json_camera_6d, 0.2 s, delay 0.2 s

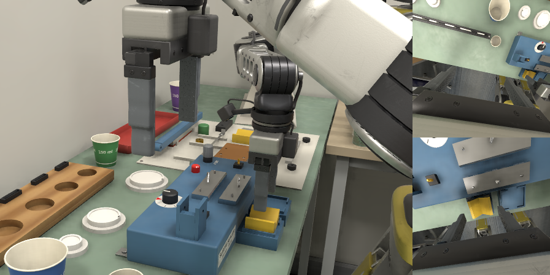R 102 98 835, -4 95 32, 31 -29 91, 72. L -40 -13 499, -4 95 32, 31 -29 90, 110. Base. Camera 1261, 4 -95 -32
{"right": {"position": [0.102, 0.098, 0.835], "rotation": [-0.951, -0.134, 0.280, 0.308, -0.292, 0.906], "gripper": 0.072}, "left": {"position": [-0.040, -0.013, 0.499], "rotation": [-0.950, -0.136, 0.281, 0.309, -0.294, 0.905], "gripper": 0.110}, "base": [0.000, 0.000, 0.000]}

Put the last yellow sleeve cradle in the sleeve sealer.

{"right": {"position": [0.105, 0.043, 0.877], "rotation": [-0.951, -0.134, 0.280, 0.308, -0.295, 0.905], "gripper": 0.072}, "left": {"position": [-0.040, -0.013, 0.499], "rotation": [-0.950, -0.136, 0.281, 0.309, -0.294, 0.905], "gripper": 0.110}, "base": [0.000, 0.000, 0.000]}
